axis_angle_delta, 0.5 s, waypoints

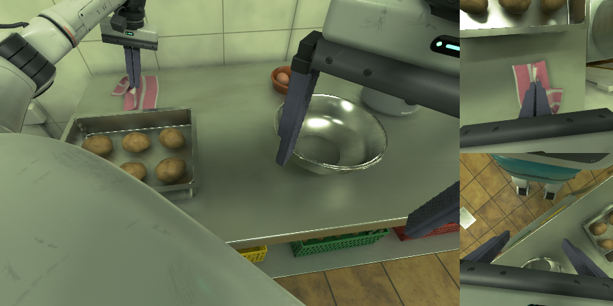R 304 26 254, 0 0 -100, 0 100 0, 128. L 429 630 75, -18 17 -97, -71 67 24, 3. Camera 131 46 455, 51 39 -77, 60 -80 0

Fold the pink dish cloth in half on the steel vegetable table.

right position: 0.0 0.0 0.0
left position: 1.8 -2.2 -3.4; rotation: 0.70 0.71 -0.09 10.2; gripper: 0.5
